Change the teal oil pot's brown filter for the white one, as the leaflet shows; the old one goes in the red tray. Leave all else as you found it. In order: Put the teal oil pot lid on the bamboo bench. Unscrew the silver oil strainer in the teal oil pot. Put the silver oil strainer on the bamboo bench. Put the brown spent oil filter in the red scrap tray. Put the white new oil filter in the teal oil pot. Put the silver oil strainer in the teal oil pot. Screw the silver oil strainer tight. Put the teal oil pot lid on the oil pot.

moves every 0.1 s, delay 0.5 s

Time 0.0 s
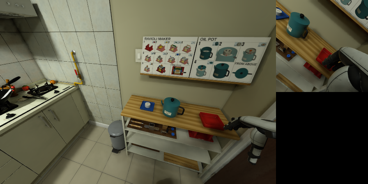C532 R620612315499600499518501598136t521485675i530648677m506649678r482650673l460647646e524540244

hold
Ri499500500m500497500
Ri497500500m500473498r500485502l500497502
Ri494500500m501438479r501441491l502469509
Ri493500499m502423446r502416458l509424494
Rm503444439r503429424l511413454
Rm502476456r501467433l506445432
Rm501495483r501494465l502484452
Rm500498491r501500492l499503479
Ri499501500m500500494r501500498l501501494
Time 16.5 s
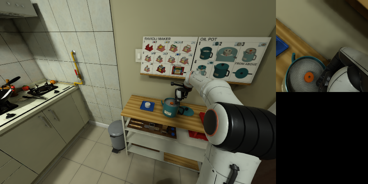C532 R579625412495599486518515597000t530563614i525566676m509562606r486557594l469555584e553548290

R508505458i497514504
R529505468i497515504
R542505486i499507502
R541506510i498511503
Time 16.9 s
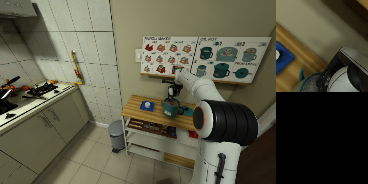C532 R564625413497599486518515597000t530563614i525568676m509562606r486557594l469555584e548545285

R534505526i498512503
R518505521i499504501
Ri498508502
Ri500499500
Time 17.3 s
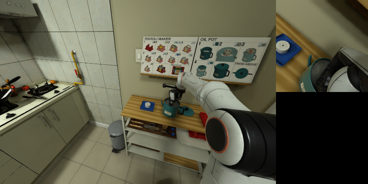C532 R570625399496599487518513597000t530563614i524570677m509562606r486557594l469555584e548541275

Ri500499500
R502505502i500497499
R496504518i499503501
R487503532i499503501
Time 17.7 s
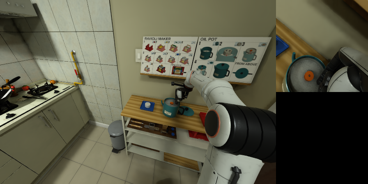C532 R581625406495599486518515597000t530563614i524571677m509562606r486557594l469555584e552545284

R472502528i499502501
R460502513
R459501490i500501501
R468501471i500499500
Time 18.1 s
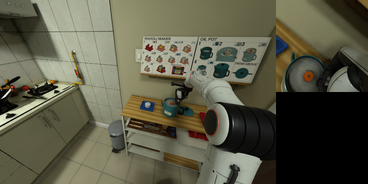C532 R581625407496599486518515597000t530563614i525564675m509562606r486557594l469555584e552545284

R488501460i500499500
R508501458i500498499
R528501469
R539501487
